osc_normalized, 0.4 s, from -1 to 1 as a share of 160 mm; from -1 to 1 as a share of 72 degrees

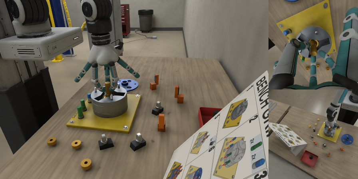R 407 -140 110, 2 1 -100, 27 -96 0, 36, tips 0 -26 146, 110 -36 132, 16 21 147, -15 21 147, -113 -37 129. Base. Camera 626 -697 392, -19 87 -46, 98 20 -4

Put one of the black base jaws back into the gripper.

[-0.001, 0.003, 0.070, 0.000, 0.000, 0.000, 0.54, 0.000, 0.000, 0.000, 0.000, 0.000, 0.000, 0.000, 0.000, 0.000, 0.000, 0.000, 0.000, 0.000, 0.000, 0.000, 0.000, 0.000, 0.000]
